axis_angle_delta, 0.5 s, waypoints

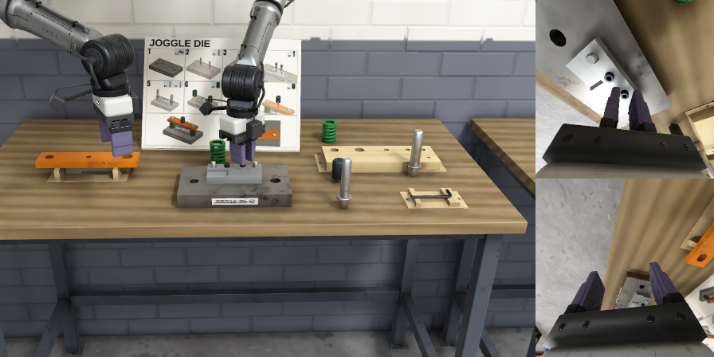R 55 -224 174, -1 -1 -100, -98 -18 1, 70. L -7 56 81, 0 0 -100, -47 88 0, 18. Base. Camera 1181 -300 636, -85 30 -44, 32 95 2

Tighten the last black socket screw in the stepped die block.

right position: 0.0 0.0 0.0
left position: 0.1 0.0 -0.9; rotation: 0.00 -0.01 1.00 28.9
base: 0.0 0.0 0.0
